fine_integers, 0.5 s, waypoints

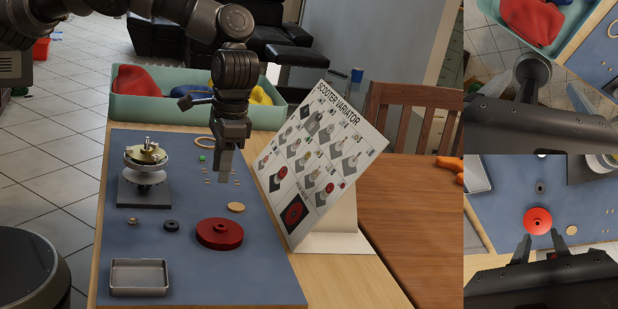R 354 -770 160, 0 0 -100, 31 95 0, 40. L 386 -28 324, 0 0 -100, 0 -100 0, 110. Base. Camera -190 -1580 623, 52 75 -40, 85 -52 13
35377,-76961,15977,4942,31002,33,4006,38610,-2839,32425,-31389,3,35,11000,0,0,0

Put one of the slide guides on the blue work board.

32149,-70295,18750,5222,30984,17,3230,38575,-2821,32444,-31394,4,23,11000,0,1,-1
